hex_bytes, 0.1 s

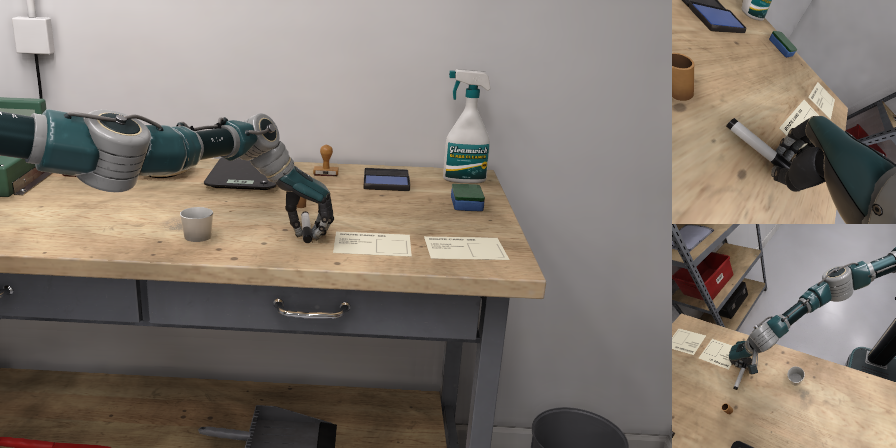R -41 551 1333, 0 100 1, 98 0 19, 16, tips 15 30 125, 21 61 126, 4 59 126, -13 59 122, -28 60 109. Camera 567, 1 37 93, 100 -3 0

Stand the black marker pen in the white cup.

800800800800800800FFF8088587DC7FA7D47EE8007EC7FA800800800800800800
